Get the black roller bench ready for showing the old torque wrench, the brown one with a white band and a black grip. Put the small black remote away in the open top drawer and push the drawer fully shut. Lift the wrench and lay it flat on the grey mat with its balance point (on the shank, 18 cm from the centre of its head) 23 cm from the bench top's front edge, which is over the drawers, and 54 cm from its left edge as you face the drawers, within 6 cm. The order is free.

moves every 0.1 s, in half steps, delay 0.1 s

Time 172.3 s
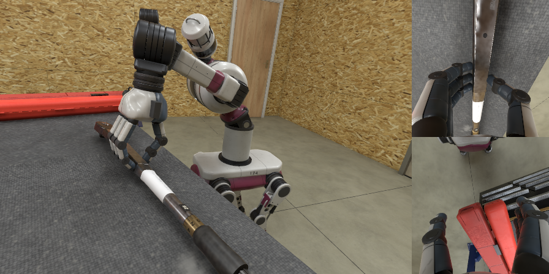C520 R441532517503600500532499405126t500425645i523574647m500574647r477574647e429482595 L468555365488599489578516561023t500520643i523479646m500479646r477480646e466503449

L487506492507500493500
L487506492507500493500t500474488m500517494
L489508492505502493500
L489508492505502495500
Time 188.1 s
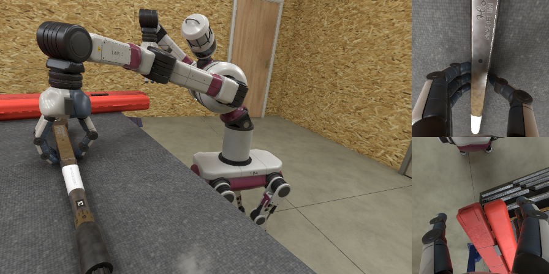C520 R440532517503600500532499405126t500425645i523574647m500574647r477574647e429482595 L427559372491599493581511557036t500527645i523473647m500473647r477473647e463514447

Lt500505500
Lr500498500
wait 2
Lt500501500
hold
L498500498
hold
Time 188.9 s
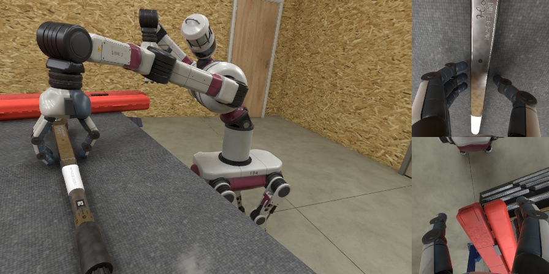C520 R440532517503600500532499405126t500425645i523574647m500574647r477574647e429482595 L427559372491599493581511557049t500534645i523467647m500467646r477468647e463514447

hold
hold
L500492500
L500482500
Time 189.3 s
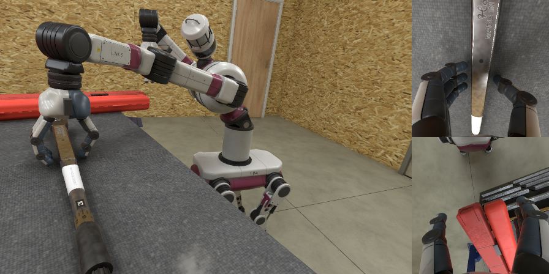C520 R440532517503600500532499405126t500425645i523574647m500574647r477574647e429482595 L426559372492599493581511557049t500534645i523467647m500467646r477468647e463514447

L502466500
L502456500
L504446503
L505444505
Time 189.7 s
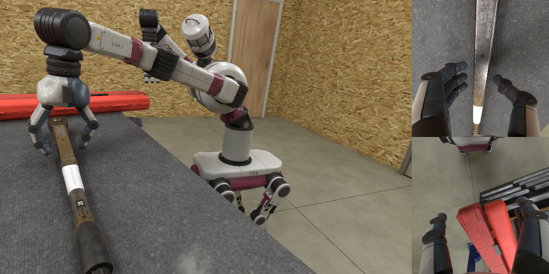C520 R440532517503600500532499405126t500425645i523574647m500574647r477574647e429482595 L427551372491599493581511557049t500534645i523467647m500467646r477468647e465511445

L518452513
L531464522
L540474530e474478555
L546480532
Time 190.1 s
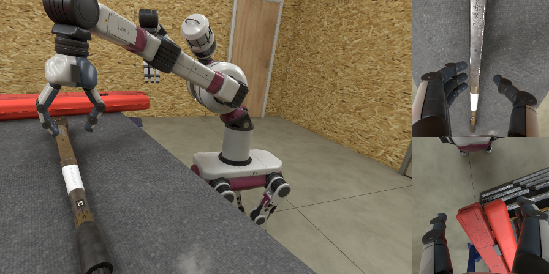C520 R440532517503600500532499405126t500425645i523574647m500574647r477574647e429482595 L431542375491599493581511557049t500534645i523467647m500467646r477468647e466505448

L548482535
L549480537
L550480535
L550482533502500498500e493484537
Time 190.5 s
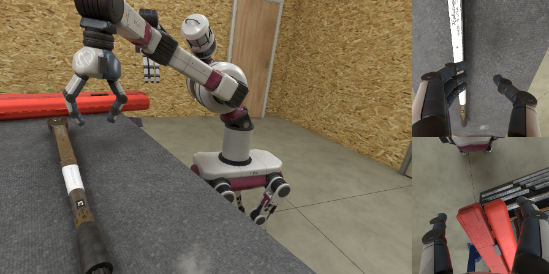C520 R440532517503600500532499405126t500425645i523574647m500574647r477574647e429482595 L442538382491599493581512557049t500534645i523467647m500467646r477468647e462501460

L550484535e491490535
L548482535
L550480535
L550482533
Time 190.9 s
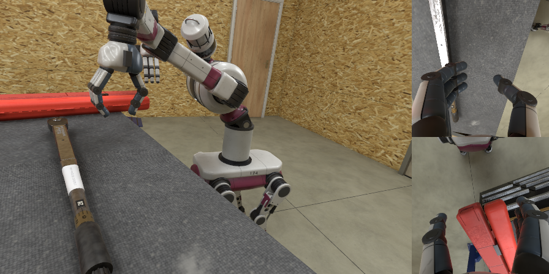C520 R440532517503600500532499405126t500425645i523574647m500574647r477574647e429482595 L452534389491599493581512557049t500534645i523467647m500467646r477468647e460497469

L542484530
L533486525
L524490517
L517494510e497502508
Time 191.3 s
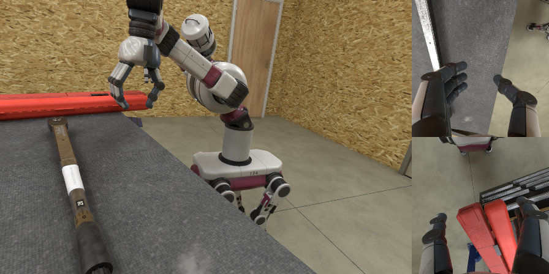C520 R440532517503600500532499405126t500425645i523574647m500574647r477574647e429482595 L461531395491599493581511557049t500534645i523467647m500467646r477468647e461493475

hold
hold
L500500500
hold
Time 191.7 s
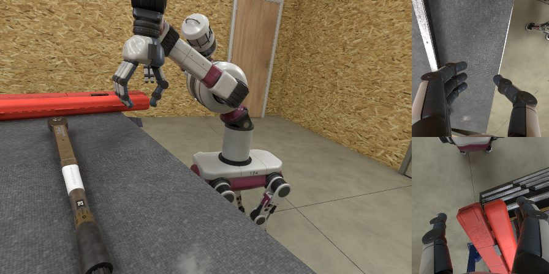C520 R440532517503600500532499405126t500425645i523574647m500574647r477574647e429482595 L462531396491599494581511557049t500534645i523467647m500467646r477468647e460493476

hold
hold
hold
hold
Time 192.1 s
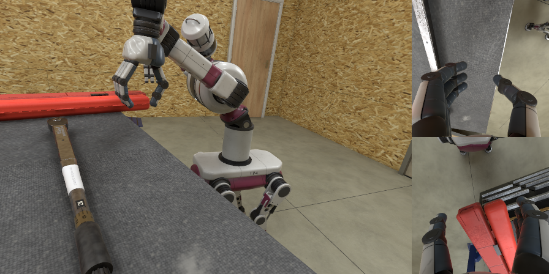C520 R440532517503600500532499405126t500425645i523574647m500574647r477574647e429482595 L462531396491599494581511557049t500534645i523467647m500467646r477468647e460493476

hold
hold
hold
hold
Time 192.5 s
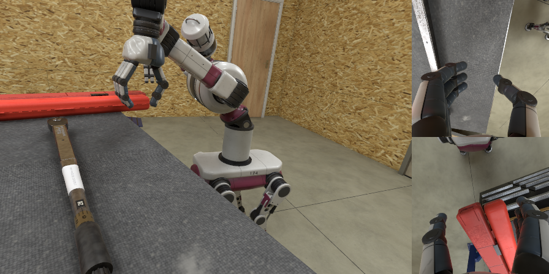C520 R440532517503600500532499405126t500425645i523574647m500574647r477574647e429482595 L462531396491599494581511557049t500534645i523467647m500467646r477468647e460493476

done
